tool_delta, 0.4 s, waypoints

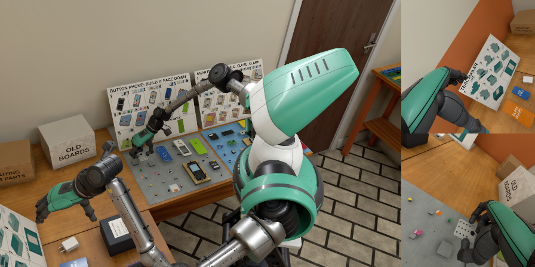R -136 1231 1257, 4 100 -8, -88 -1 -48, 20, tips 17 22 107, 17 70 108, 6 44 67, -10 41 60, -21 40 54. L -243 806 600, 0 100 0, 100 0 -9, 96, tips 15 12 123, 21 -106 124, 4 -106 125, -13 -107 122, -28 -104 102. Base. Camera 2098, 7 64 76, 99 -11 0

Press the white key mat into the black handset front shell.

R603375504498492501485t500503499i500496499m500500500r500500500l500500500 L500500500 B500500500
